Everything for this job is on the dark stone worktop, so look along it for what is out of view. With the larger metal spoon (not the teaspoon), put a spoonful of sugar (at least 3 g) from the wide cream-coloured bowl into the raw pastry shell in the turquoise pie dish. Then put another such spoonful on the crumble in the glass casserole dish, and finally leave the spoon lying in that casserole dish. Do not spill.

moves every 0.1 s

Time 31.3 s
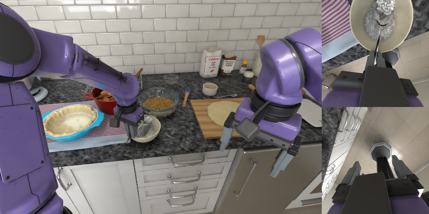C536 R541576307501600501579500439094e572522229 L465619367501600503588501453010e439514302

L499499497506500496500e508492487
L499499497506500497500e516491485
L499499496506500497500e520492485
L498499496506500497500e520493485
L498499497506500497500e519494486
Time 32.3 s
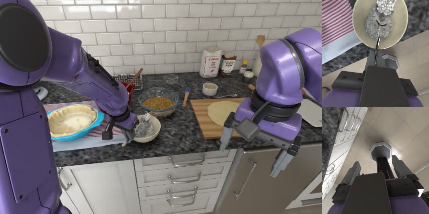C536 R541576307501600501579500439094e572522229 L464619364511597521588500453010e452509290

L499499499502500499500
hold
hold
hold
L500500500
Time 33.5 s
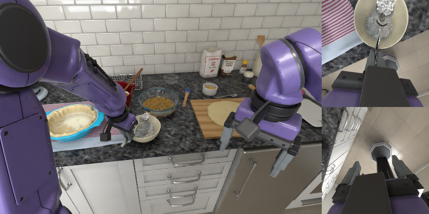C536 R541576307501600501579500439094e572522229 L463618364512597523588500453010e453509289

L492498498e504499498
L489498498499499501500e502499498
L486498498e502500498
L482498498499499501500e501500499
L479498497499499500500e500500499
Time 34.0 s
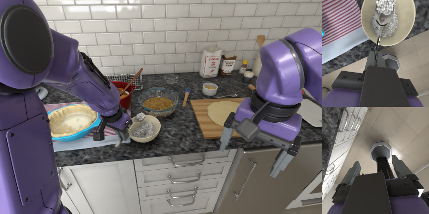C536 R541576307501600501579500439094e572522229 L457618363511597522589501454010e454508288

L475498498499498501500e499500500
L472498498499498501500e498501500
L470497498499498501500e497500501
L469498498499498500500e496500502
L468498499499498501500e495501503
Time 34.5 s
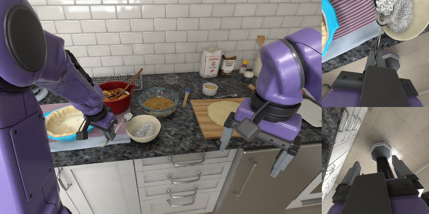C536 R541576307501600501579500439094e572522229 L444617363510597520590500457010e452508288

L468499499499498501500e497502505
L467499500499498501500e500502507
L467499500500498500500e501502509
L467499501500498500500e500503510
L467499501500497501500e500504512
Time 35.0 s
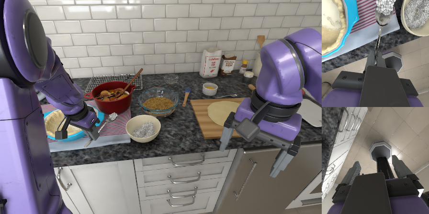C536 R541576307501600501579500439094e572522229 L429616362509598520591500459010e451509292

L467499502e500505513
L467499502500498501500e500506514
L467499502500498500500e499507515
L467499501499498500500e498507516
L467499502499498501500e497508518
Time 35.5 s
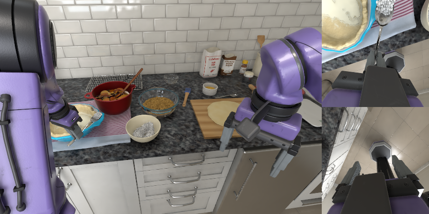C536 R541576307501600501579500439094e572522229 L413616363508598519593500463010e450512299

L467500503499498501500e496509519
L467500505500498501500e494510519
L467500505500498501500e489509516
L468499505500498501500e485508513
L469500504499498500500e483508511
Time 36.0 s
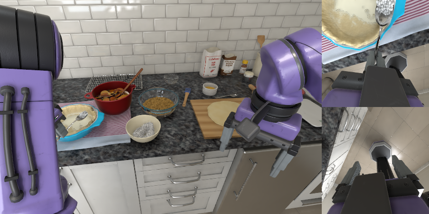C536 R541576307501600501579500439094e572522229 L399616365506598518594500465010e446516307

L470500505499498501500
L472501505499498501500
L475501506499498501500
L478501505499499501500
L481500504499499501500
